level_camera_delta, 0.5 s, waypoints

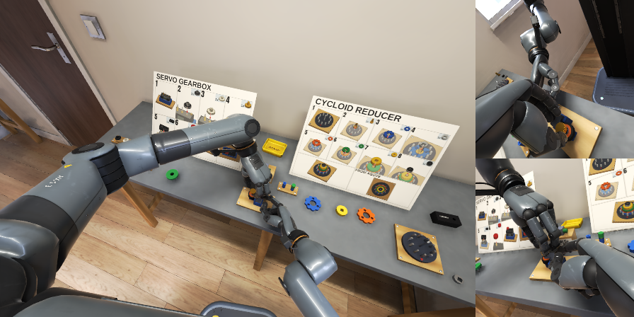R 69 632 287, -76 57 31, 35 -3 93, 0, tips 35 77 94, 30 110 120, 6 40 65, -13 38 59. L 52 598 365, -1 100 0, -64 -1 77, 27, tips 17 -25 123, 25 -68 124, 6 -68 123, -13 -41 59. Base. Camera 671, 0 77 64, 100 0 0

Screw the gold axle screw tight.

R500507499496500500500t500500500i500492503m500500500r500500500 L502499502501389500504t500502500i500498500m500498500r500501506 B500500500
